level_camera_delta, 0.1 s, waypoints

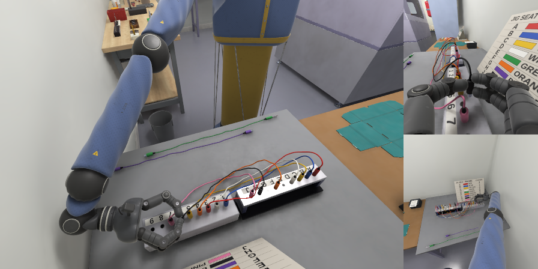R -84 535 171, 96 28 6, 5 5 -100, 6, tips 0 -16 158, 15 10 160, -15 14 160. Base. Camera 652, -4 73 68, 100 5 0

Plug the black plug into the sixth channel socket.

R500515500500502500494t500505497i500496498m500496498 B500500500
